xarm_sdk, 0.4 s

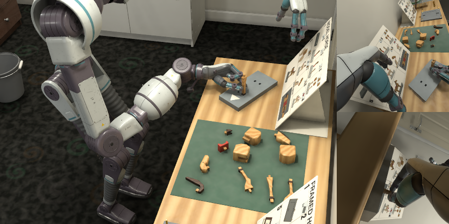R 592 149 60, 92 -38 -14, 39 91 13, 0, tips 22 46 153, 24 70 155, 9 56 79. L 715 336 249, -21 -10 -97, -66 75 6, 119, tips 21 14 152, 30 -130 154, 6 -130 154. Camera 1038 -1330 1290, -35 66 -66, 91 41 -7
right.set_servo_cartesian([591.9, 149.0, 59.9, 136.8, 78.9, 114.0])
right.set_gripper_position(0)
right.move_thumb(21.8, 45.7, 152.6)
right.move_index(24.4, 69.7, 154.6)
right.move_middle(8.6, 56.0, 78.6)
left.set_servo_cartesian([715.1, 336.4, 248.8, 176.4, -12.7, -138.0])
left.set_gripper_position(850)
left.move_thumb(21.4, 13.6, 151.9)
left.move_index(29.9, -129.6, 153.6)
left.move_middle(5.8, -130.1, 154.5)

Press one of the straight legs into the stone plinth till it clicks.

right.set_servo_cartesian([591.5, 149.3, 55.1, 136.8, 78.9, 114.0])
right.set_gripper_position(1)
right.move_thumb(22.5, 51.7, 150.5)
right.move_index(25.1, 63.6, 152.5)
right.move_middle(8.6, 56.0, 78.5)
left.set_servo_cartesian([715.2, 336.3, 248.8, 176.4, -12.7, -138.0])
left.move_thumb(21.4, 13.5, 151.9)
